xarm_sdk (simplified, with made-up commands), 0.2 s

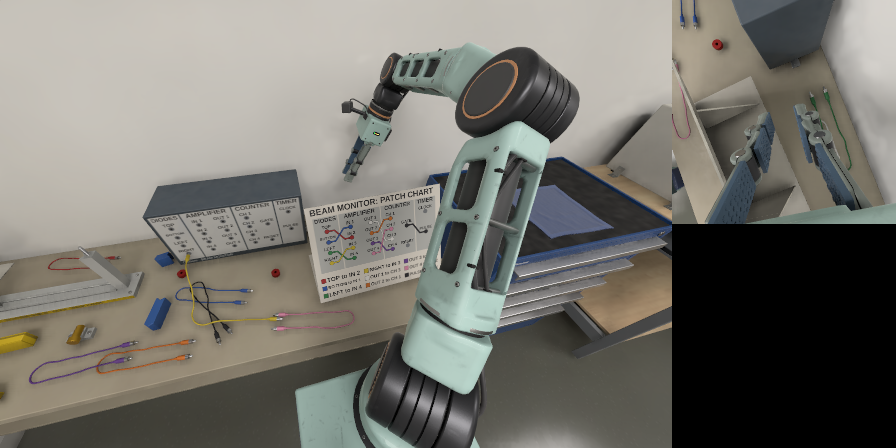R 597 -80 289, 6 37 -93, 99 -15 1, 28. Base. Head -14 46. Camera -2 114 706, 67 -17 -72, -25 -97 0
arm.set_servo_cartesian([596.9, -79.5, 289.3, 179.4, -22.1, 81.6])
arm.set_gripper_position(171)
base.move(0.0, 0.0, 0.0)
head.move(-14.2, 45.9)

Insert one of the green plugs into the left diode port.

arm.set_servo_cartesian([596.7, -78.4, 289.5, 179.4, -22.0, 81.6])
base.move(1.8, -7.0, 0.0)
head.move(-14.2, 45.8)
